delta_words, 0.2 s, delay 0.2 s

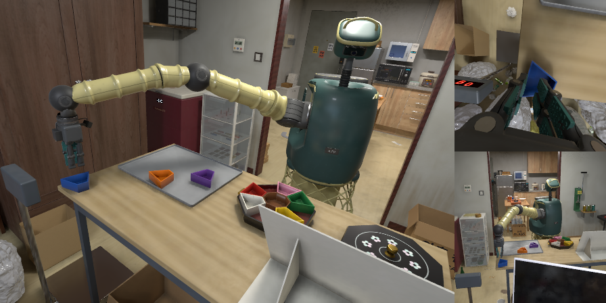R -519 467 860, 0 100 1, 73 1 -69, 22. Camera 565, 4 40 91, 100 -9 0

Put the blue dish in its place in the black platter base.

R left 2 down 5 away 3 tipaway 0
